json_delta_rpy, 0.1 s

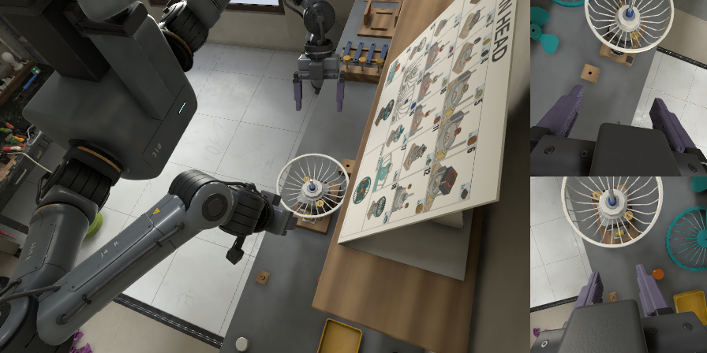R 424 -132 216, 7 35 -94, 100 -9 4, 48. L 413 191 215, 9 -49 -86, -98 -17 0, 94. Base. Camera 631 -364 907, -34 40 -85, 91 35 -20

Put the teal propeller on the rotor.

{"right": {"position": {"x": -4.0, "y": -14.3, "z": -0.1}, "rotation": {"roll": 2.6, "pitch": 0.0, "yaw": -1.2}, "grip": 0.94}}
